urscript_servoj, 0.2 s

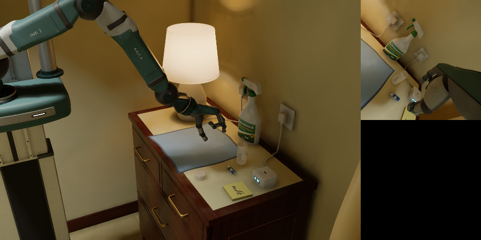R joints -74 57 94 -24 -13, 236 654 170, 21 25 -95, 9 96 27, 37, tips 15 11 124, 15 83 125, 7 44 74. Torso joints 832. Camera 1211 74 828, -80 37 -47, 42 91 -1
servoj([-1.2973, 0.9876, 1.6407, -0.4200, -0.2219])
rq_move(155)
set_thumb([0.015, 0.011, 0.124])
set_index([0.015, 0.083, 0.125])
set_middle([0.007, 0.044, 0.074])
set_torso([0.832])

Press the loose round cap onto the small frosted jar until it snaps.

servoj([-1.2797, 0.9511, 1.6748, -0.3542, -0.0827])
rq_move(156)
set_thumb([0.015, 0.010, 0.124])
